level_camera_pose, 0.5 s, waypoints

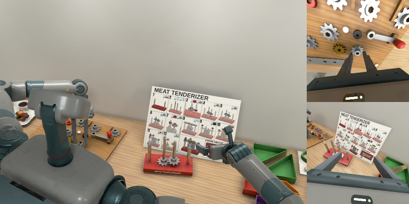R 269 941 1074, -14 55 83, 99 0 17, 128. L -321 1123 1300, 0 94 -34, 100 0 0, 40. Base. Camera 1169, 1 57 82, 100 -2 0
R567735519486555583599500517128 L420781575500594466600500500040 B500500500

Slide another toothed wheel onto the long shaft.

L420784575500594466600500500040
